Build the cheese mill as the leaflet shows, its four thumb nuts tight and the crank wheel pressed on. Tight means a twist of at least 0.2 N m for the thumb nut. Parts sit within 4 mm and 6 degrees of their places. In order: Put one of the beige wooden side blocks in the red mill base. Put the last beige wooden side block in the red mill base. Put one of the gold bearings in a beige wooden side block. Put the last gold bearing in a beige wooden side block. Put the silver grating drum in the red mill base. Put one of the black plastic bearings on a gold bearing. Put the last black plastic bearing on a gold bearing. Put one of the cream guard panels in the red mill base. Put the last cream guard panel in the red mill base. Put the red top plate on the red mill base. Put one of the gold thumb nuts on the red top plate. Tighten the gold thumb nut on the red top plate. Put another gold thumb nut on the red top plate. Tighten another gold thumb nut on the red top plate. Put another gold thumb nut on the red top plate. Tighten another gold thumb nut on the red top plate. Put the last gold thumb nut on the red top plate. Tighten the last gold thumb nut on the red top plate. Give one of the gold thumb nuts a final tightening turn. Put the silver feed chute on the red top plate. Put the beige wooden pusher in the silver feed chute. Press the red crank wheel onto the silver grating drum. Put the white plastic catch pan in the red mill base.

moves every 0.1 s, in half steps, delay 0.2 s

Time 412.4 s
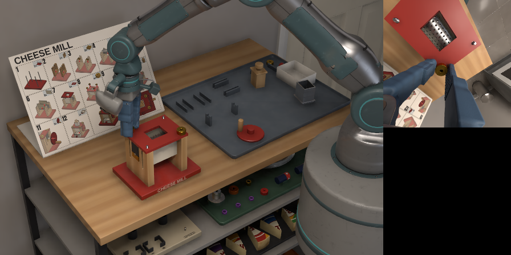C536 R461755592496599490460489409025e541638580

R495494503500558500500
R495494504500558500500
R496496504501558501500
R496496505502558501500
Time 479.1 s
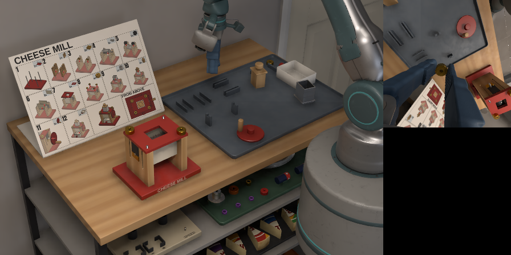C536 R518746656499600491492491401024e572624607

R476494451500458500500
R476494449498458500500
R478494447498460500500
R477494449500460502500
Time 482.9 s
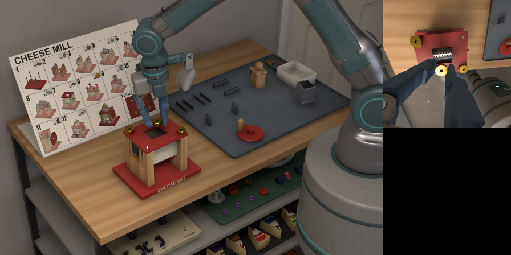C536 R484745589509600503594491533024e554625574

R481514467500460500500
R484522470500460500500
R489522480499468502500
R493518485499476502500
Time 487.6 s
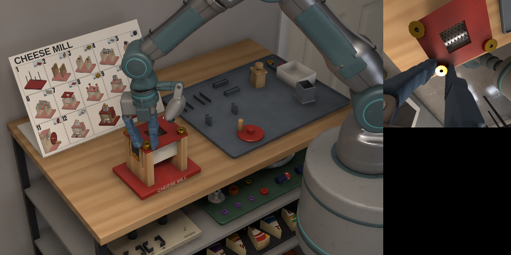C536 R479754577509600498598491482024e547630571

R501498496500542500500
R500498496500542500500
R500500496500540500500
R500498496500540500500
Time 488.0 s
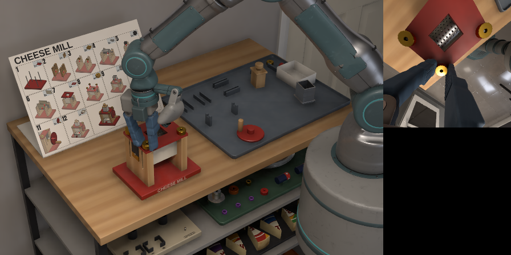C536 R478754577508600496588491454024e547630571

R499498496500542500500
R499498496500542500500
R499498496500540500500
R498500496500540500500
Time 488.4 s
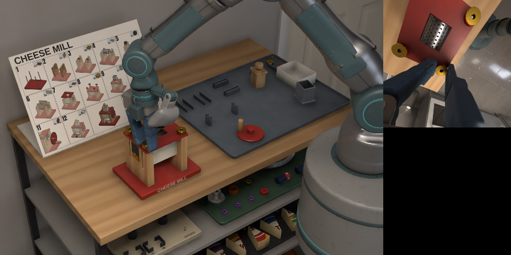C536 R478754576507600494571491430024e547630571

R498498496499540502500
R498498496499540502500
R497498498500540500500
R496500498500540500500
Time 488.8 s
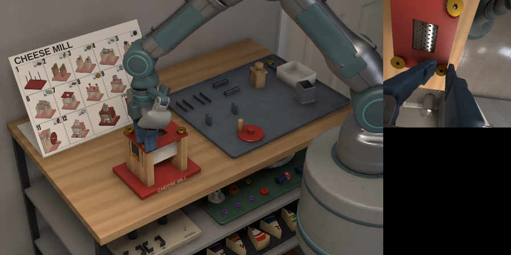C536 R477754575504600492548491413024e548630572

R496500499500540500500
R496498499499540502500
R496498499502542502500
R496500499500542500500
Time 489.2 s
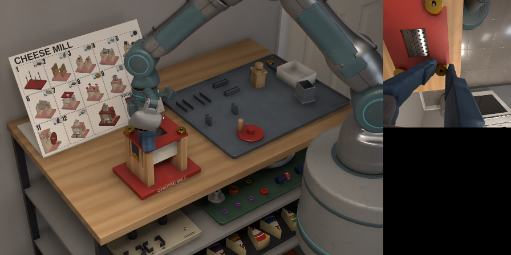C536 R476754575502600491521491403024e548629572

R496498500500540500500
R498500500500540502500
R496498500500540502500
R496498501500540500500
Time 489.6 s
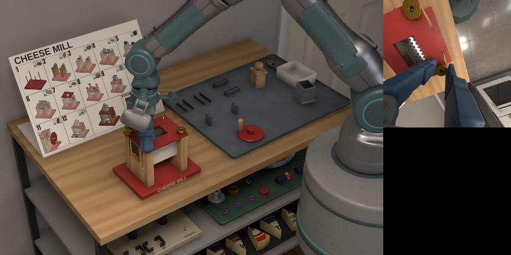C536 R475754575500600491491491401024e549629572

R498500500500540500500
R496500501501540502500
R496500501501540502500
R496498502500540500500
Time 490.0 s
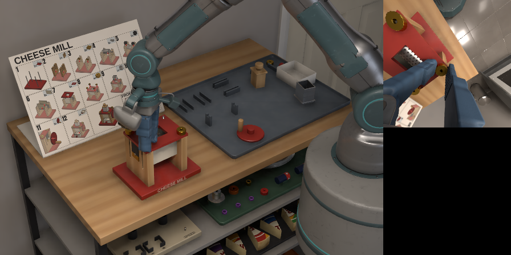C536 R474754575497600492463491408024e549629572

R497498502500540500500
R498498504501540502500
R498500504501540502500
R498498504500540500500
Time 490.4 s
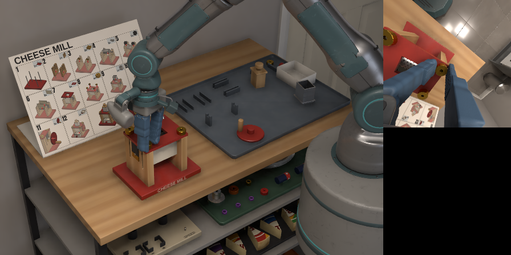C536 R473754575495600493437491423024e549628571

R499498504500540500500
R499498504502542501500
R499500504502542501500
R500498504499540502500
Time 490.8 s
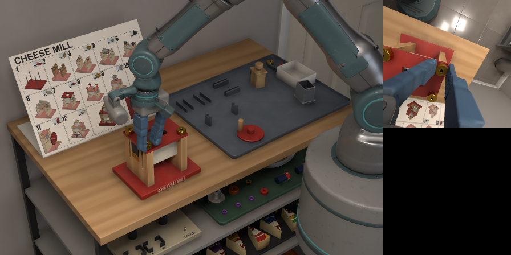C536 R473754576493600495418491444024e550628571

R501498503499530502500
R501498503500516500500
hold
hold
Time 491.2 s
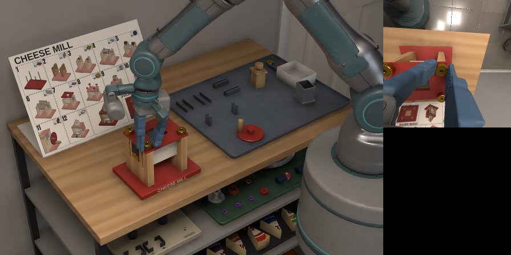C536 R472754577492600497406491467024e550628571

R501498503501520503500
R501498504502542501500
R502498507500552500500
R501498506500552500500
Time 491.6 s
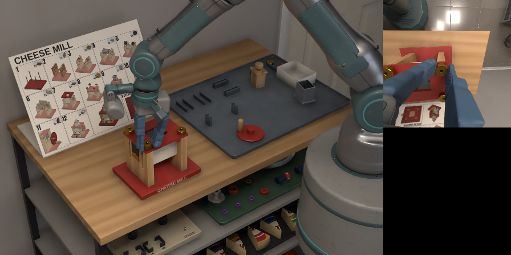C536 R472754577491600498403491477024e550628571

R502498506500552502500
R502498506500552502500
R503498508500554500500
R504498507502554500500
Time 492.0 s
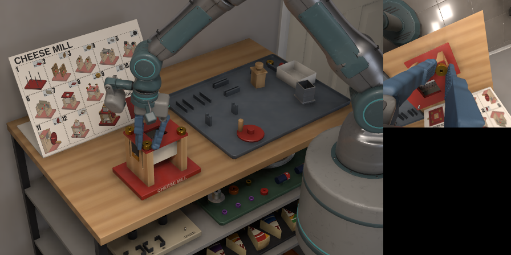C536 R472754578491600501401491515024e550628570

R504498507502552499500
R504498505501552502500
R506498506501554502500
R506500505500554500500
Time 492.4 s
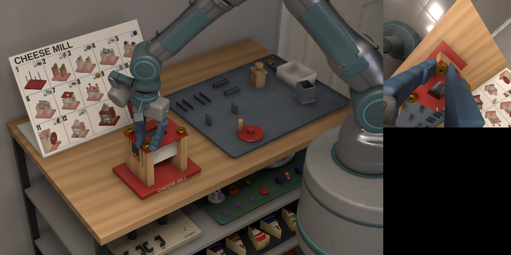C536 R472754579493600505414492551024e550628570

R505498503500552500500
R506498503500552500500
R508500503500554500500
R506500502502550501500
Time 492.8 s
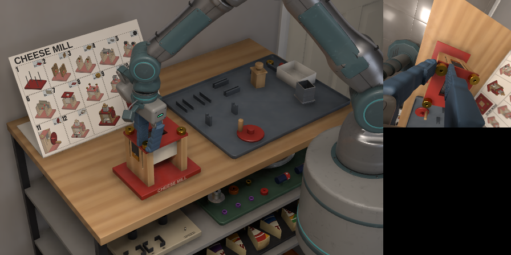C536 R473754580495600507440491579024e549628569

R506500501502532501500
hold
R503500499500502500500
hold
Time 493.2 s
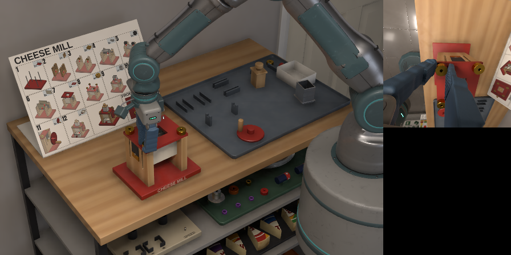C536 R474754581497600509465491593024e549629569

R503496499
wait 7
R503496499500500500514
R503496499500500500510
hold
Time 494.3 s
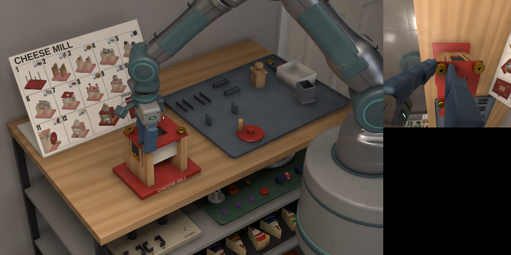C536 R474754581497600509465491593024e549629569

R504498499
hold
R504498501
R501498504
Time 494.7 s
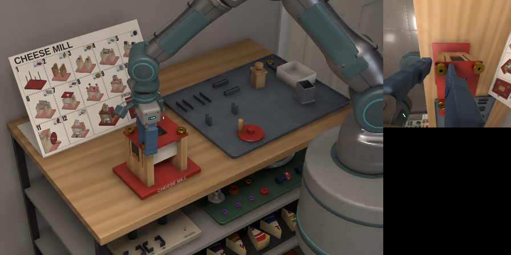C536 R474754581497600509465491593034e549629569

R499498504500480500500
R496498501500448500500
R493498495500426500500
R493496492499420502500
R496496489499420502500
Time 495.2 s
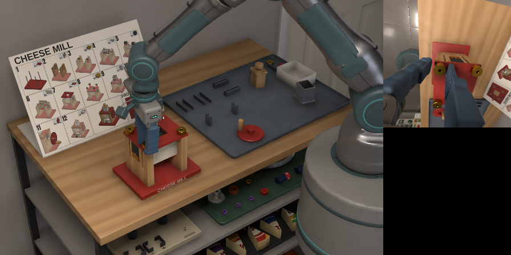C536 R473754581496600508444491582034e549629570

R499496490501420501500
R499498488501420502500
R500498487500420500500
R500498489498420501500
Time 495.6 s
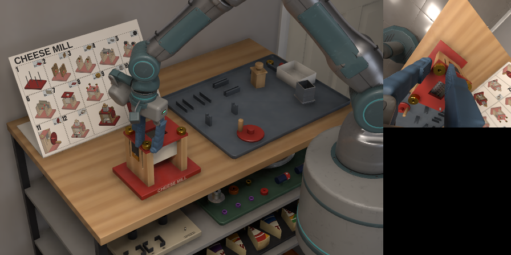C536 R471754580492600504408491538034e549628570

R504498489498420500500
R505496490500420502500
R507496487500420502500
R509496488500420500500
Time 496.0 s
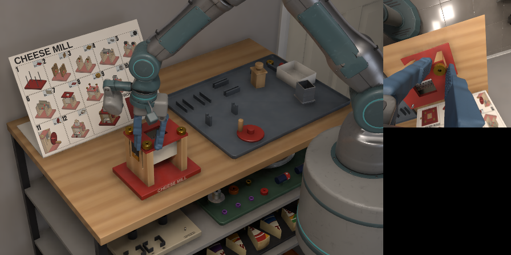C536 R471755577491600498402491481034e549628571

R511498489500420500500
R509498492500420500500
R512498491498420499500
R511498495499420499500
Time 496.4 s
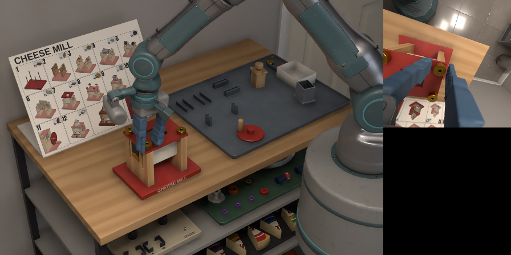C536 R472754575493600494428491431034e549628571

R514498495498420501500
R514498497498420501500
R516496499500420500500
R514498501500420500500
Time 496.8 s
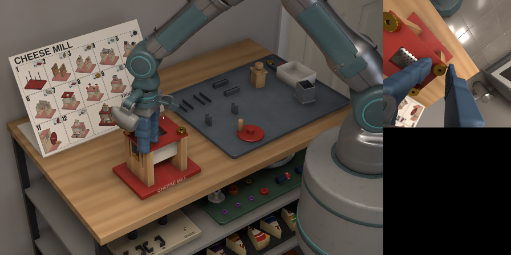C536 R474755574497600490478490403034e549629571

R514498501500420500500
R514498503500422500500
R514498503500422500500
R513498505500420500500
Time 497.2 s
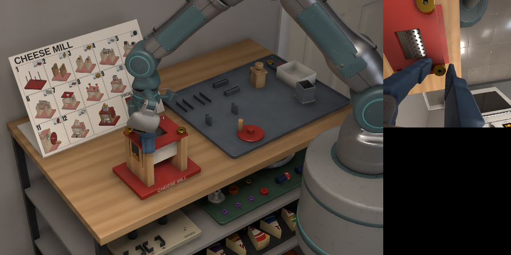C536 R477755574503600491535490407034e548630572

R512498507500420500500
R511498509501420498500
R509498510501420499500
R507498510500420500500
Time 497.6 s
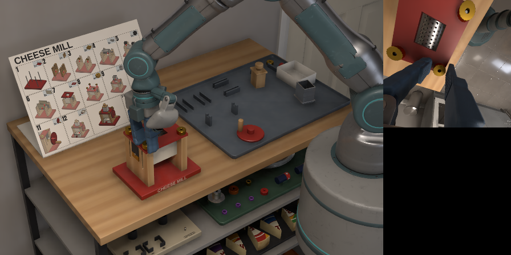C536 R479755575508599494580490441034e547630571

R505496511500420500500
R504496511500420500500
R502496512500420500500
R502498512500420500500
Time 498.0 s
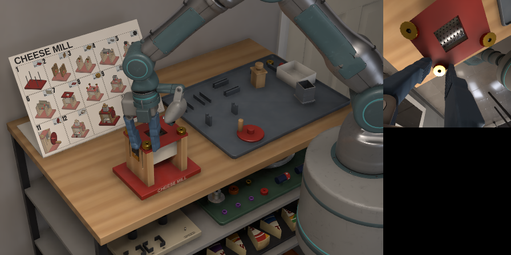C536 R480755578510599499599490495034e547630571

R500498512502422500500
R497498510502422501500
R495496507500420500500
R492496505500420500500
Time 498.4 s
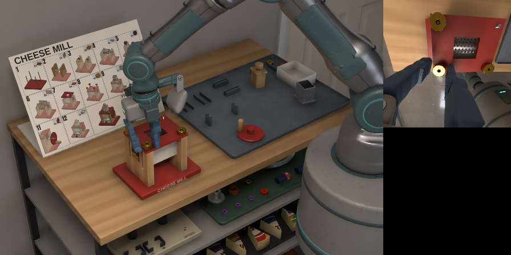C536 R479755580509599505586490550034e547630570

R492496504500420500500
R496496501501440502500
R500498500501472502500
R502498499
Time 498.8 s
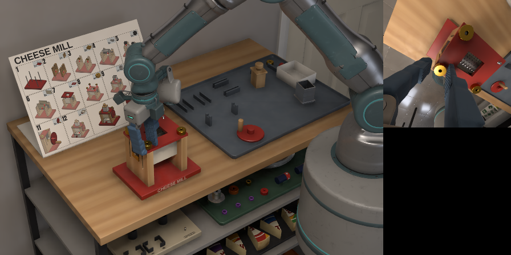C536 R477755581506599509545489588034e547630569

hold
hold
R504496498500500500492
hold
R502496499
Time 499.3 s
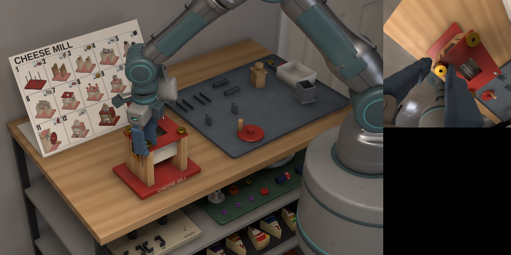C536 R477755581504599510540489591034e547630569

R502496499
hold
R502498499500500500474
hold
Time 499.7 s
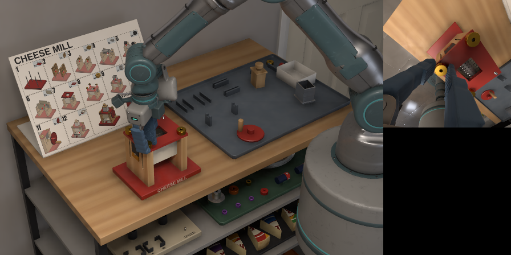C536 R477755581504599510540489591026e547630569

hold
hold
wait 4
R505498497500526500500
R508498494500552500500
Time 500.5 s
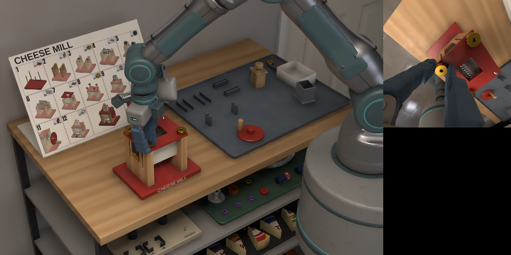C536 R477755581505599510540489591025e547630569

R509498492500564500500
R508498494500564500500
R507498493500562500500
R507496492500562500500
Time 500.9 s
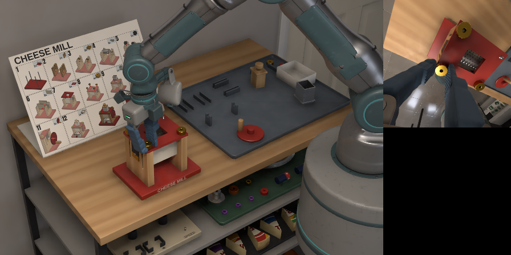C536 R478755580508599507573489568025e547631569

R506496492500562500500
R505498491500562500500
R505498491500564500500
R504498491500564500500
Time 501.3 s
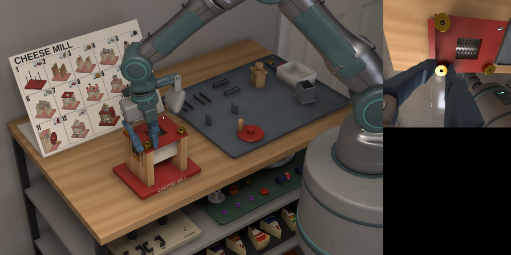C536 R479755579511599503595489529025e546631570

R503498490500562500500
R502498490500562500500
R501498490500562500500
R500498490500562500500
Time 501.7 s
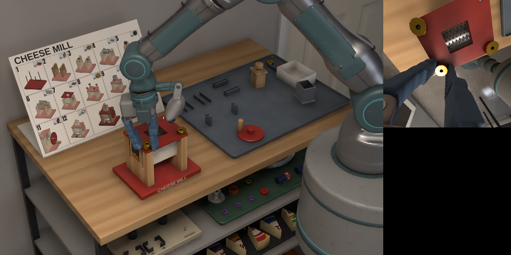C536 R479755577511599498598489484025e546631571

R499498492500562500500
R498498492500564500500
R498498492500564500500
R497498492498562501500
